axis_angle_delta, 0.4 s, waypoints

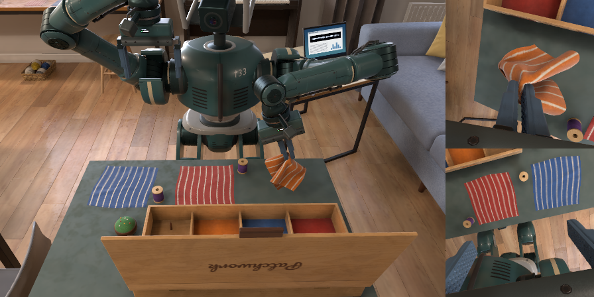R 312 -163 392, 0 0 -100, 0 -100 0, 110. L 357 184 168, 0 34 -94, 0 -94 -34, 6. Base. Camera 1060 -9 746, -79 1 -62, 2 100 0

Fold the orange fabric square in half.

left position: 3.0 -1.2 1.0; rotation: -0.70 -0.71 0.05 0.8
base: 0.0 0.0 0.0
